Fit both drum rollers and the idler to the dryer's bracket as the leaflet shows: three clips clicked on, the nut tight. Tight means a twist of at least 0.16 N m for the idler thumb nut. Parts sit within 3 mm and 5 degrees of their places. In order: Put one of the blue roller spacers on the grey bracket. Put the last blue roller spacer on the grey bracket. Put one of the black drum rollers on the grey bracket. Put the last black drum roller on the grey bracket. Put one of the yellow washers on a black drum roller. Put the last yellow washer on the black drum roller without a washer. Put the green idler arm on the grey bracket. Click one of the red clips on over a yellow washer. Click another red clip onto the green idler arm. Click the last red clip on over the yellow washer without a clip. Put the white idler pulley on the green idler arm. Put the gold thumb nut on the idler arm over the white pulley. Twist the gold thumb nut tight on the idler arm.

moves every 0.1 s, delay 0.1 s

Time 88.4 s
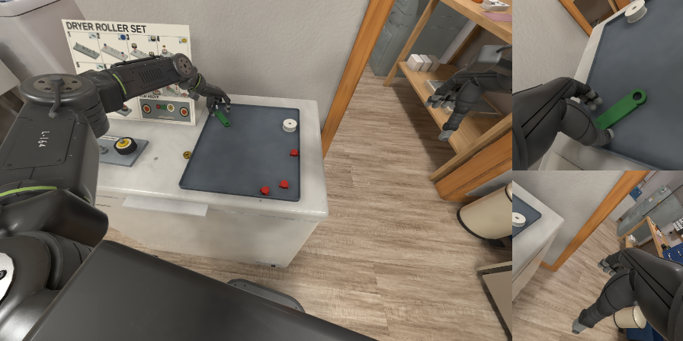C553 R584556323500600499530500595080t513490603i518589604m503589605r489590602l476588586e620519238 L465611401500600500416500446042t512486605i520432605m505432605r492466555l482467550e418551322

L500506498t500496500i500505500m500505500
Lt500496500i500505500m500505500l500500501
L500501498t500496500i500506500
L500501499t500496500i500505500m500505500
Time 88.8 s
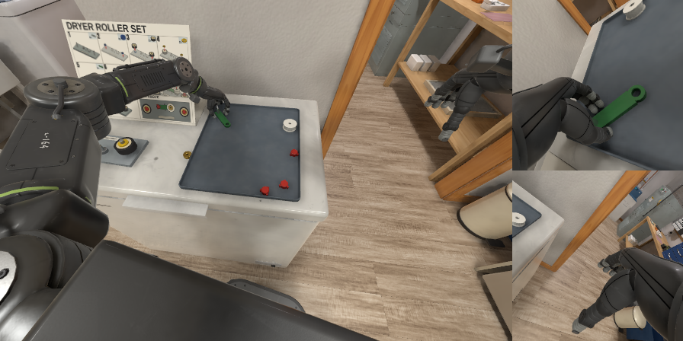C553 R584556323500600500530500595080t513490603i518589604m503589605r489590602l476588586e620519238 L466613400500600500416500446031t512482605i520439606m505440605r492466555l482467550e418552323

Lt500495500i500506500m500505500
Lt500494500i500506500m500505500
Li500506500m500505500
Li500506500m500505500
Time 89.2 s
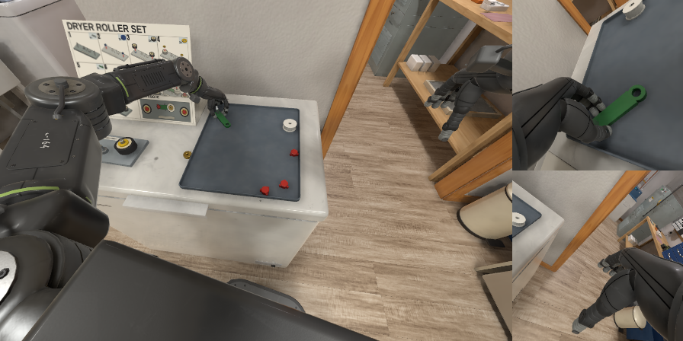C553 R584556323500600500530500595080t513490603i518589604m503589605r489590602l476588586e620519238 L466612401500600500416500446023t512480605i520445606m505445605r492466555l482467550e418552323

Lt501494498i500502499m500501499
Lt501489497i500503498m500502498r500500498l500500498
Lt501485496i499504498m500503498l501500498
Lt501487497i499505498m500504498r500500497
L500501499l501499498
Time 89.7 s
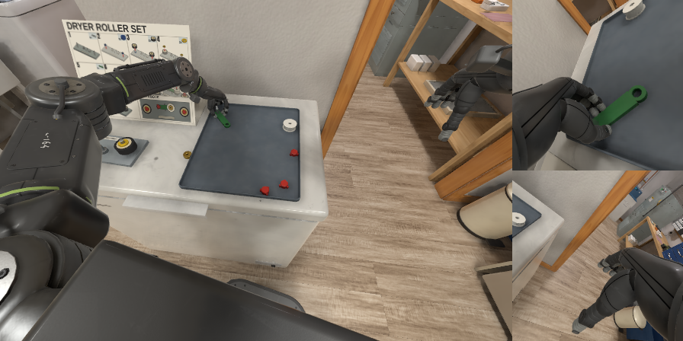C553 R584556324500600500530500595080t513490603i518589604m503589605r489590602l476588586e620519238 L466613401500600499416500446021t512479604i520446605m505446605r492466554l482467549e419552323

Lr500500498l501500498
hold
L500495499r500500498l500500498
L500484499e499490501
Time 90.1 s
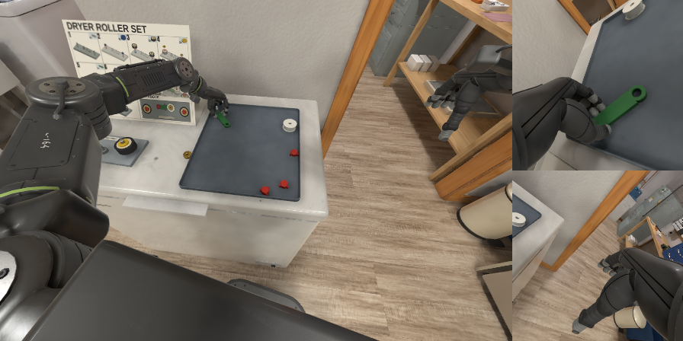C553 R584556323500600500530500595080t513490603i518589604m503589605r489590602l476588586e620519238 L466613401500600499416500446020t512479604i520446605m505446605r492466552l483467547e418552323

L496471493500498500500e490481495
L488462482500493500500i499506499m500505499r500500498l500500498e473473484
L475462467500489500500e456472472
L460467452500486500500
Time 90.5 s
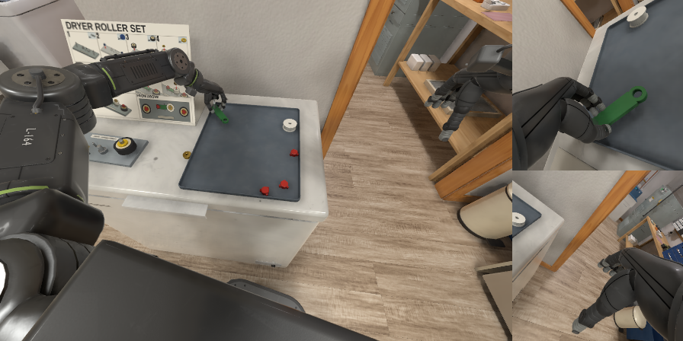C553 R584556323500600499530500595080t513490603i518589604m503589605r489590602l476588586e620519237 L463604398500600500418500442020t512478604i520446605m505446605r492466549l482467544e415547321

L449476442500485500500m500505498r500499499l500499499
L443482439500484499500
L439487440499484499500
L435491442499484499500
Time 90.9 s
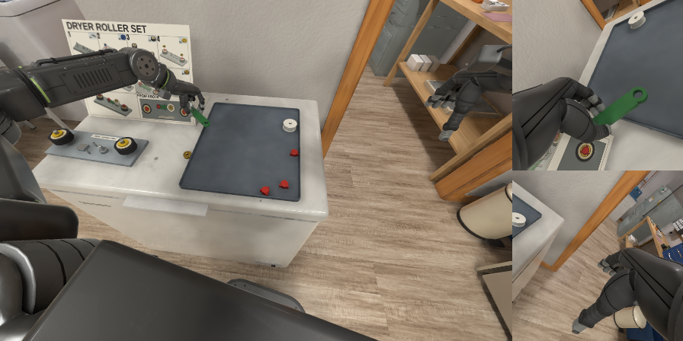C553 R584556323500600499530500595080t513490603i518589604m503589605r489590602l476588586e620519238 L448596381500600501429500429020t512478604i520446606m506446605r492465548l482466543e395542305

L431494446499484500500r499499499l500499499
L428496449499484500500
L425497454499484500500e478536434
L422497459499484500500e485534437
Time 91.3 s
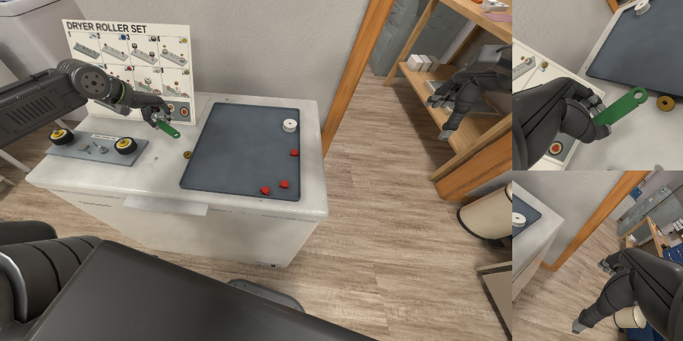C553 R584556324500600499530500595080t513490603i518589604m503589605r489590602l476588586e620519238 L426594364500600501443501418020t512478604i520446606m506446605r491465547l482465542e380551281

L418499467499484500500e492531447
L415501474499484501500e497526459
L413503483498484501500
L412505493499484501500
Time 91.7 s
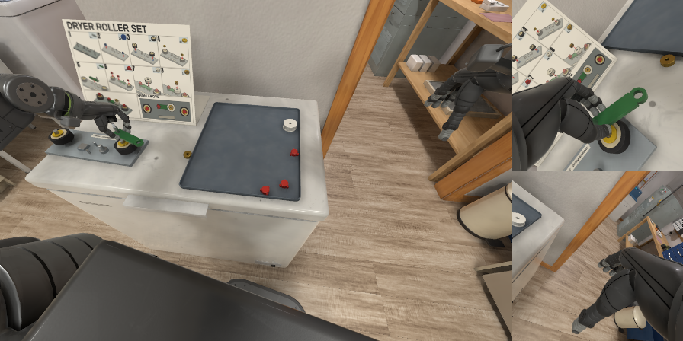C553 R584556324500600499530500595080t513490603i518589604m503589605r489590602l476588586e620519238 L399594354501600501458501409020t512478604i520446606m506446605r491464547l482465542e376562263

L417508502499484501500
L426510508499484501500
L439511509500486501500e500495512
L454512507500488501500e501499510
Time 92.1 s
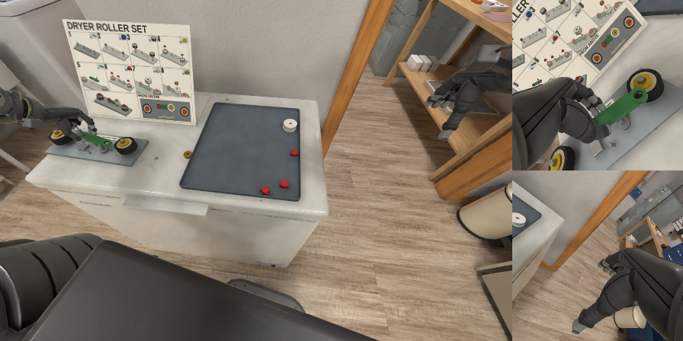C553 R584556324500600499530500595080t513490603i518589604m503589605r489590602l476588586e620519238 L374597355501600500475500403020t512478604i520446606m506446605r491464547l482465542e376563260

L470510505500492501500
L483506502500495501500
hold
hold
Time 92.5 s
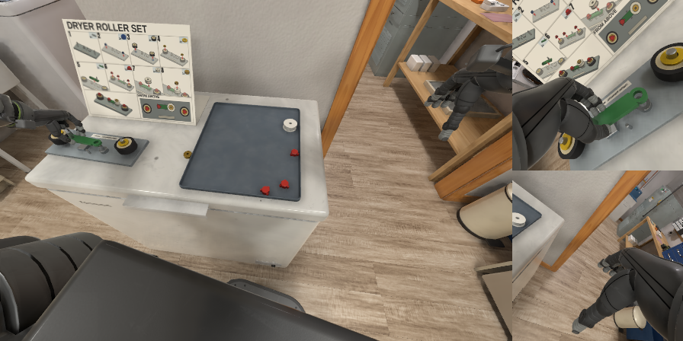C553 R584556324500600499530500595080t513490603i518589604m503589605r489590602l476588586e620519238 L364600357501600500483500401020t512478604i520446606m506446605r491464547l482465542e376562263

Lt502489498r500499500
hold
hold
L501501499
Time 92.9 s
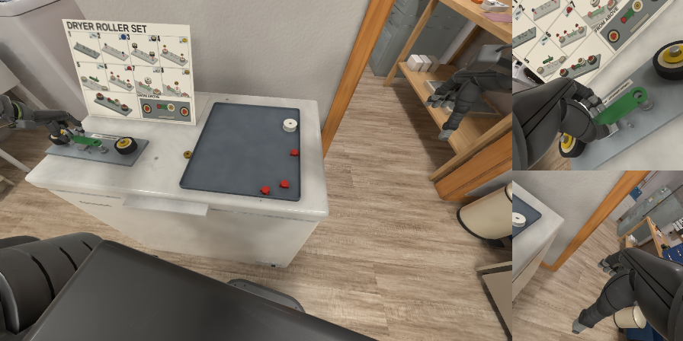C553 R584556324500600499530500595080t513490603i518589604m503589605r489590602l476588586e620519238 L364600357501600500484500401020t513478605i520446606m506446605r491464547l482465542e376562263

L502502499
L502503499
L501503499
L500503499
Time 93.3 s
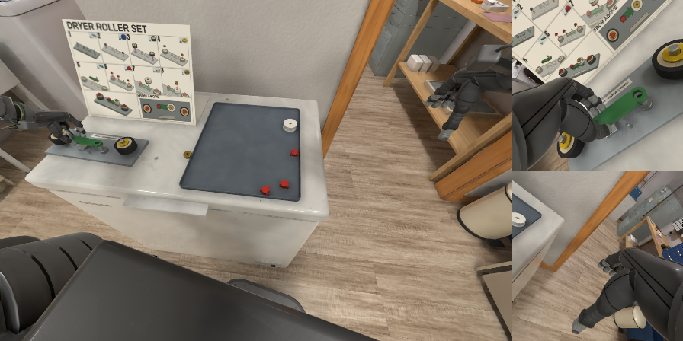C553 R584556324500600499530500595080t513490603i518589604m503589605r489590602l476588586e620519238 L364602357500600500484500401020t513478605i520446606m506446605r491464547l482465542e376562263

L500502500
L501501500
L502501500
L502501499
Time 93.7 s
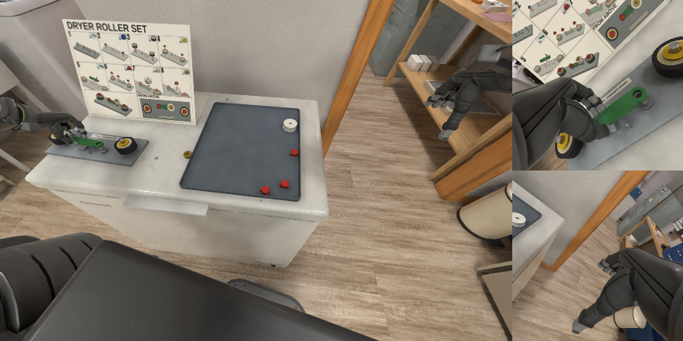C553 R584556324500600499530500595080t513490603i518589604m503589605r489590602l476588586e620519238 L364603357501600500484500401020t513478605i520446606m506446605r491464547l482465542e376562263

L502501498
L501501497
L500501497
L499501498
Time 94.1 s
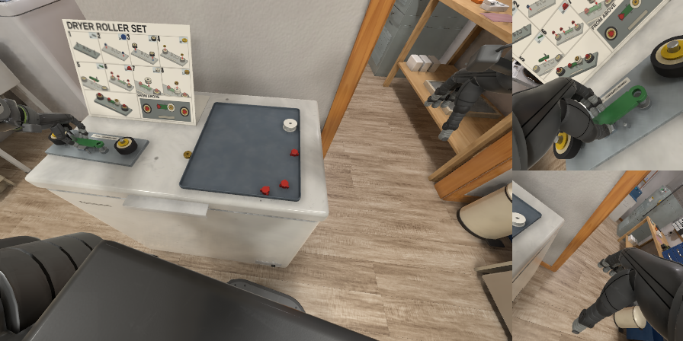C553 R584556324500600499530500595080t513490603i518589604m503589605r489590602l476588586e620519238 L364603357501600500484500401020t513478605i520446606m506446605r491464547l482465542e376562263

L499501500
L500501500
L501501500
hold
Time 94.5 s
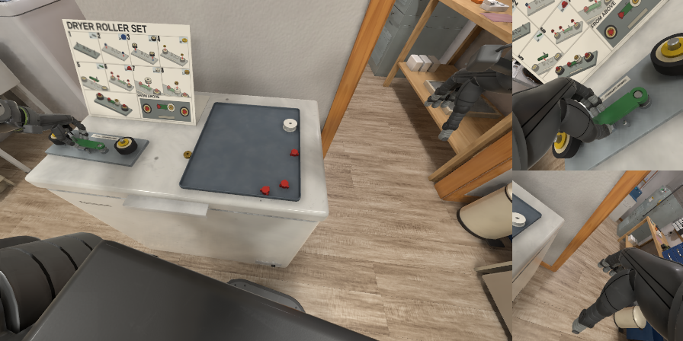C553 R584556324500600499530500595080t513490603i518589604m503589605r489590602l476588586e620519238 L364604357501600500484500401020t513479605i520446606m506446605r491464547l482465542e376562263

hold
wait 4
L502498499
hold
hold
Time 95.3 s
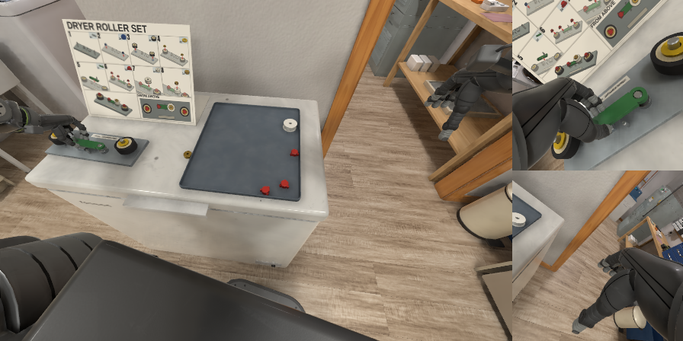C553 R584556324500600499530500595080t513490603i518589604m503589605r489590602l476588586e620519238 L364604357501600500484500401020t513479605i520446606m506446605r491464547l482465542e376562263

hold
L501499498500499500500
L501501498
L501502498
L500503499
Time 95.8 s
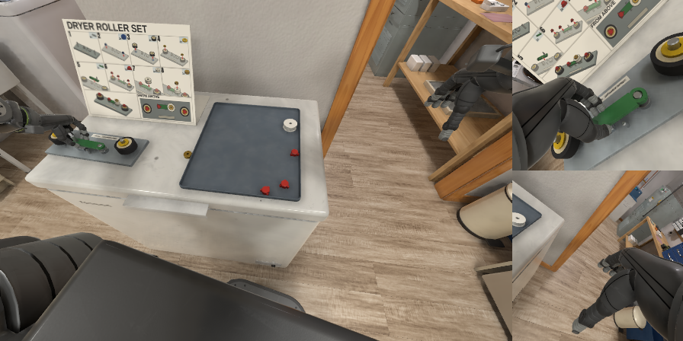C553 R584556324500600499530500595080t513490603i518589604m503589605r489590602l476588586e620519238 L364605357501600500484500401020t512479605i520446606m506446605r491464547l482465542e376562263

L501503499
L501503499
L502503499
L502503499
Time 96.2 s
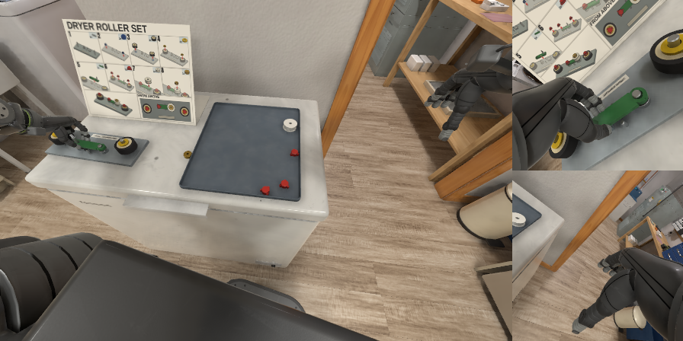C553 R584556324500600499530500595080t513490603i518589604m503589605r489590602l476588586e620519238 L364606357501600500485500401020t512479605i519446606m506446605r491464547l482465542e376562263

L502503498
L501503498
L501503498
hold
